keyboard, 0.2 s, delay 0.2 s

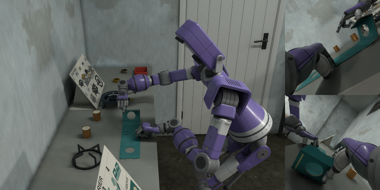R -136 865 1485, 0 78 -63, 0 -63 -78, 73, tips 15 -13 123, 15 106 124, 6 44 74, -10 40 66. L -52 936 1342, -66 75 3, 75 66 -3, 0, tips 21 -44 81, 17 -49 125, 6 -44 74, -10 -40 66. Base. Camera 946, -1 45 89, 100 3 0

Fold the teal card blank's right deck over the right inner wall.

R> r1 w1 x2 thumb -1 1 0
